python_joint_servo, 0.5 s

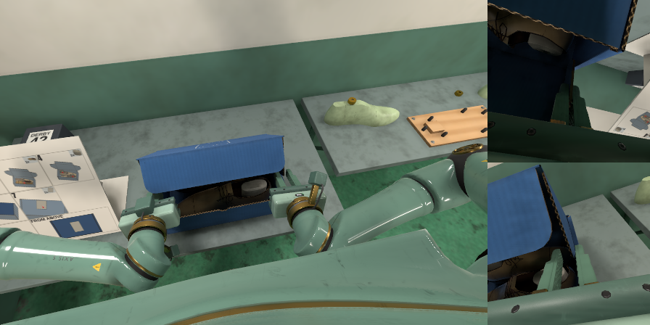R joints 47 43 -111 132 8 -120 150, 344 -167 179, 90 -3 -43, -6 -100 -5, 20. L joints 55 37 -116 125 14 -120 156, 375 151 166, 91 3 -41, -6 100 -5, 3. Torso joints 497. Base. Head -12 57. Camera 92 -14 671, 53 -11 -84, -20 -98 0
right.servo_j([0.820, 0.757, -1.945, 2.296, 0.137, -2.092, 2.614])
right.gripper.move(0.020)
left.servo_j([0.951, 0.649, -2.032, 2.177, 0.241, -2.087, 2.721])
left.gripper.move(0.003)
torso.move(0.497)
base.move(0.000, 0.000, 0.000)
head.move(-0.202, 1.000)

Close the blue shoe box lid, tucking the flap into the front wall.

right.servo_j([1.102, 1.048, -2.167, 2.458, -0.016, -1.660, 2.345])
right.gripper.move(0.024)
left.servo_j([0.954, 0.649, -2.030, 2.176, 0.253, -2.080, 2.716])
left.gripper.move(0.004)
head.move(-0.205, 0.998)
